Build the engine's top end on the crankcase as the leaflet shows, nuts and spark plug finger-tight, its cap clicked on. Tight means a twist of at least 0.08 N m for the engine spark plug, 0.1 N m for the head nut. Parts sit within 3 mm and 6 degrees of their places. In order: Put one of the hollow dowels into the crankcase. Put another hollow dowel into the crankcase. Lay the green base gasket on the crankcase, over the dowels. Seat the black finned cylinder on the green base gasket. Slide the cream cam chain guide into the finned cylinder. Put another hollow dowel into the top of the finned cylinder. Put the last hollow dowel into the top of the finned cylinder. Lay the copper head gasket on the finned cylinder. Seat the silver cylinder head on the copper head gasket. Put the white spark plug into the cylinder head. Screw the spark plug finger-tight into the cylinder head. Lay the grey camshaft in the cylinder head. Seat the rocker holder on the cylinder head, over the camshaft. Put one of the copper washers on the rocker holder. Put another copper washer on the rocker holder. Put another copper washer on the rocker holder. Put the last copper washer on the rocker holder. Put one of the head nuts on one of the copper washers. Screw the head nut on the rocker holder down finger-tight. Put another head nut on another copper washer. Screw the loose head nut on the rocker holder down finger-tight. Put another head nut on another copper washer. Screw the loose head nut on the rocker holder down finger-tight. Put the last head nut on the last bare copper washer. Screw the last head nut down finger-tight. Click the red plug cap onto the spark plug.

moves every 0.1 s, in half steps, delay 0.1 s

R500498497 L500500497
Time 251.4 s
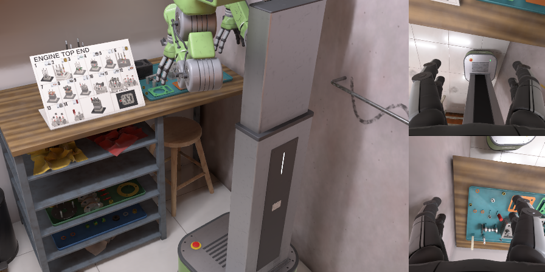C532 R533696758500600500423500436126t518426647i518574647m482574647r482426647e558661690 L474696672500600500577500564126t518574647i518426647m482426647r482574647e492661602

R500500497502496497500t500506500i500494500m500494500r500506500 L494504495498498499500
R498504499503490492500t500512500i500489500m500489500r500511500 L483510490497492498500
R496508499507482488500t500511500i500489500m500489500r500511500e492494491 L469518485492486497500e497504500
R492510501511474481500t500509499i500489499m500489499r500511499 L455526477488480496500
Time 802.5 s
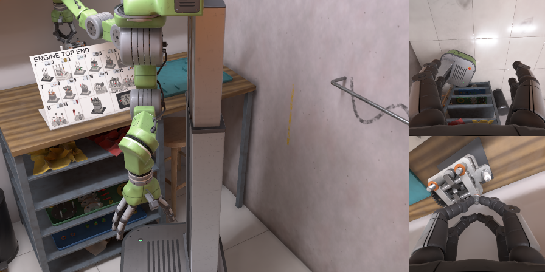C532 R345686743498599515401500488006t518489646i518511645m482505645r482495645e400649685 L464712474500600500412500452126t518574647i518426647m482426647r482574647e459663549

hold
hold
R502500500500502500500
hold
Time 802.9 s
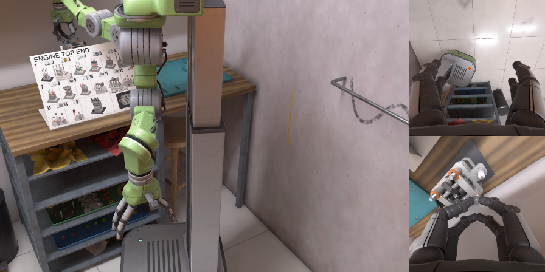C532 R346686743501599514400500506006t517489646i518511645m482505645r482495645e399647685 L464712474500600500412500452126t518574647i518426647m482426647r482574647e459663549

hold
R504500500500518502500
R508500500500538502500t501529483i499463476
R508500498500548500500
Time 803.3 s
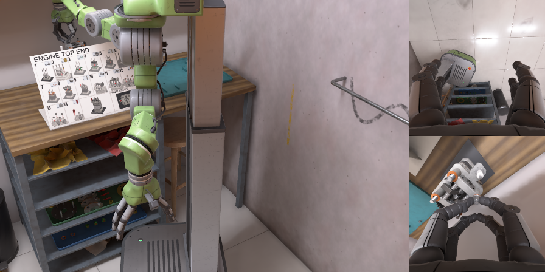C532 R346686743502599514401500515006t517489646i518511645m482505645r482495645e399647685 L464712474500600500412500452126t518574647i518426647m482426647r482574647e459663549

R508500498500544500500i499463475
R506500498500528500500i499463475
R504500500i499463475
Ri498462475
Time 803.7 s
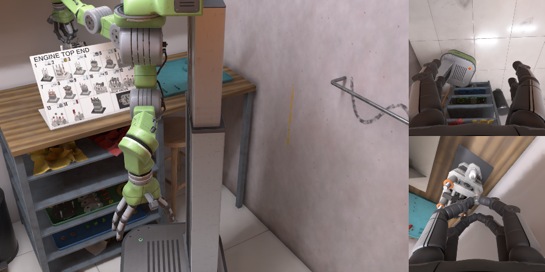C532 R347686743506599513408500540006t517489646i518511645m482505645r482495645e399644685 L464712474500600500412500452126t518574647i518426647m482426647r482574647e459663549

Ri498463475
R502500500500504500500i498462475
R504500498500520500500i498463475
R506500498502538500500i498463475
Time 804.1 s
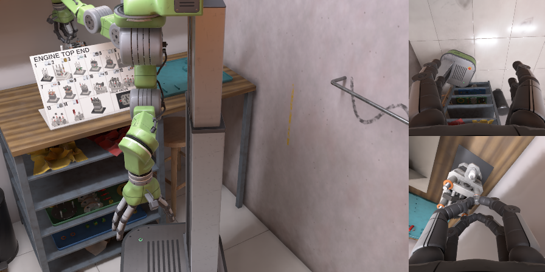C532 R347686743506599513409500542006t517489646i518511645m482505645r482495645e399644685 L464712474500600500412500452126t518574647i518426647m482426647r482574647e459663549

R508500497502546500500t502529482i498462475
R508500497502546498500i498463475
R506500498502530498500i498462475
Rt500528483i498463476
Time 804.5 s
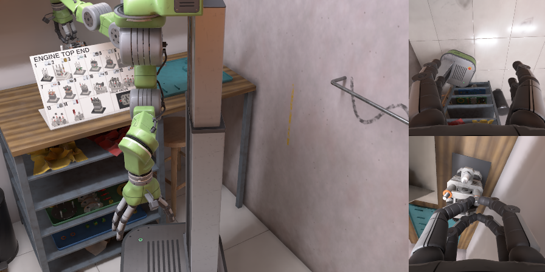C532 R347686741510599511426500567000t520493644i518509645m482505645r482495645e398640685 L464712474500600500412500452126t518574647i518426647m482426647r482574647e459663549

Rt498520488
Rt498514492
R508498503500500500500t498489507i500505502m500500502r500499502
Rt498491507i500505502r500501502
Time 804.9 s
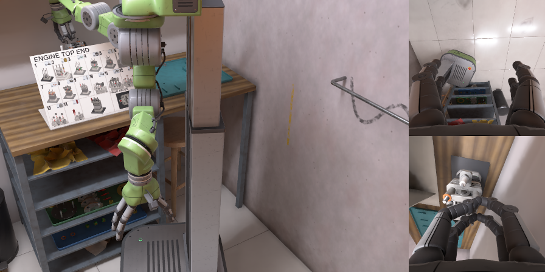C532 R346686741510599511428499569000t520503639i518507645m482505645r482495645e398640684 L464712474500600500412500452126t518574647i518426647m482426647r482574647e459663549

Rt498492507m500499501
R510502503t498494506
Rt498500500i500484493m500483491r500517491
Rt498510494i500467483m500468480r500532480
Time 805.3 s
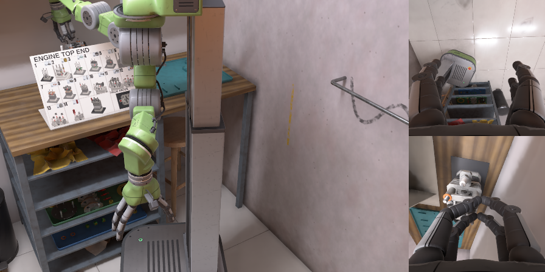C532 R346685741510599511428499569000t520502643i518514647m482507647r482494648e398639685 L464712474500600500412500452126t518574647i518426647m482426647r482574647e459663550

Rt498518487i500456471m500458468r500541468
Rm500459469r500540469
Rt499517489i500461473m500461471r500538471
Rt499505496i500475484m500475483r500525483
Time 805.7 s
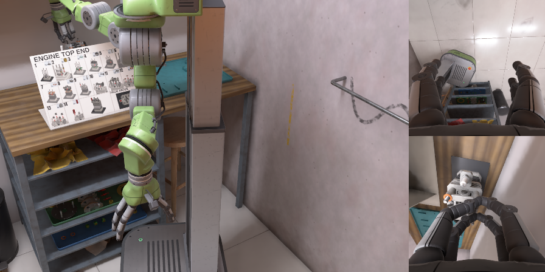C532 R346686741510599511428499569000t520504641i518508646m482504646r482495646e398639685 L464712474500600500412500452126t518574647i518426647m482426647r482574647e459663549

Rt499488503i500496496m500498496r500502496
Rt499479506i500509500m500513500r500488500
Rt499479507i500510501m500513501r500487501
Rt499480507i500511503
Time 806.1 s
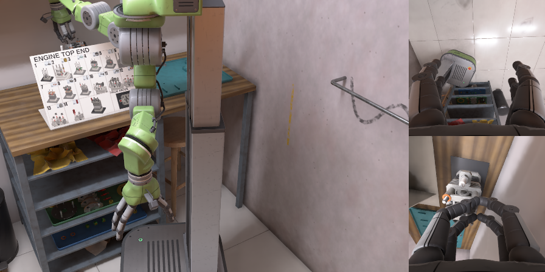C532 R346686741510599511428499569000t520497641i518510645m482509645r482491645e397639685 L464712474500600500412500452126t518574647i518426647m482426647r482574647e459663549

Rt499481506
Rt499490502
Rt499500500
Rt499504500
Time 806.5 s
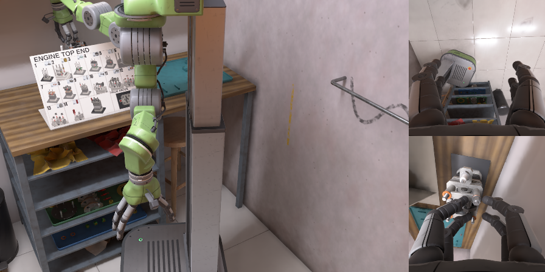C532 R348686742510599511428500569025t519477647i518518647m482518647r482482647e398640685 L464711474500600500412500452126t518574647i518426647m482426647r482574647e459663549

Rt500505499
Rt500504499
hold
Rt500501500
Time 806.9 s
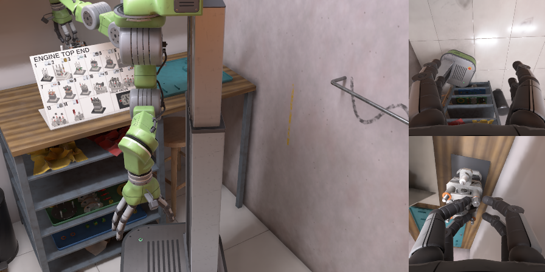C532 R347686742511599511428500569020t518483646i518518647m482518647r482482647e398640685 L464712474500600500412500452126t518574647i518426647m482426647r482574647e459663549

Rt500499500
hold
hold
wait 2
R502496498
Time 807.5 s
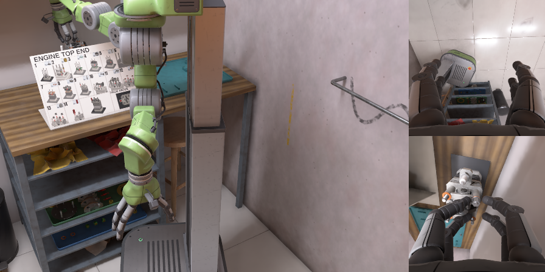C532 R347686742511599511428500569020t518482646i518518647m482518647r482482647e398640685 L464712474500600500412500452126t518574647i518426647m482426647r482574647e459663549

R500496498
hold
R502498496
hold
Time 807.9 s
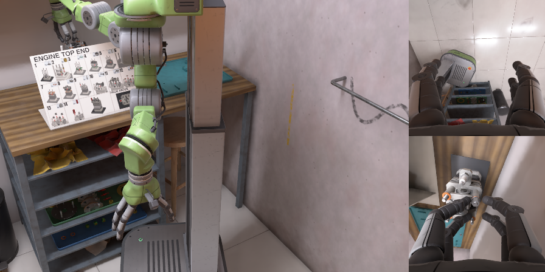C532 R347686742510599511428500569020t518482646i518518647m482518647r482482647e397639685 L464712474500600500412500452126t518574647i518426647m482426647r482574647e459663549

hold
R506498504500482500500
R511500513498454500500
R511500513498438502500
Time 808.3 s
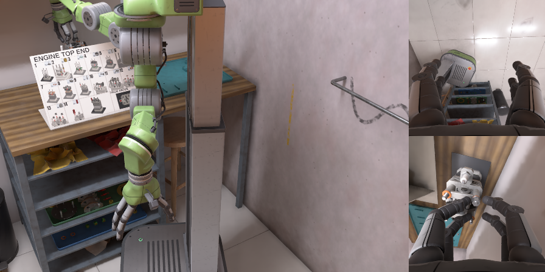C532 R347686742510599512421500562020t518482646i518518647m482518647r482482647e398640685 L464712474500600500412500452126t518574647i518426647m482426647r482574647e459663549

R503500508498436502500
R498498502500454500500
R502500500500480500500
hold
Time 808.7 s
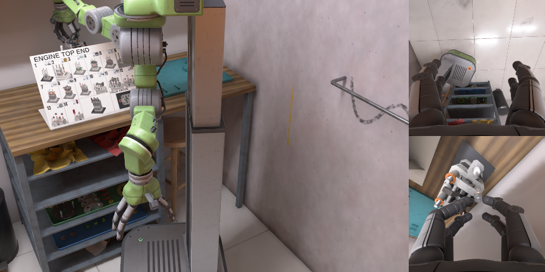C532 R348686744504599514404500528020t518482646i518518647m482518647r482483647e400644685 L464712474500600500412500452126t518574647i518426647m482426647r482574647e459663549

R502498500500500500500
hold
hold
Ri500498500m500499500r500500501
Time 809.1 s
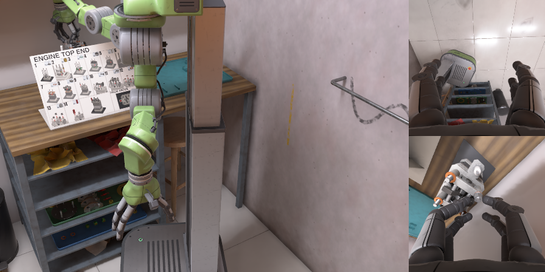C532 R347686744504599514404500527020t518482646i518518647m482518647r482483646e400644685 L464712474500600500412500452126t518574647i518426647m482426647r482574647e459663549

Rt500504500i500494500m500495500r500504500
Rr500505500
Rt500504501i500499500m500495500r500506500
Rt500504500m500495500r500505500
Rt500505500i500500499m500495500r500505500
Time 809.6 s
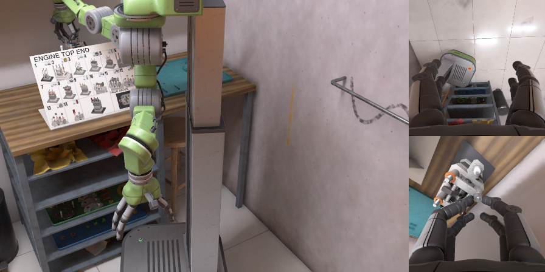C532 R347686744504599514404500528014t518486647i518516648m482513647r482488647e400644685 L464712474500600500412500452126t518574647i518426647m482426647r482574647e459663549

Rt500506500m500495500r500506500
Rt500505500m500495500r500505500
Rt500501499i500497499m500496499r500504499
Rt500512494i500479491m500483491r500517491
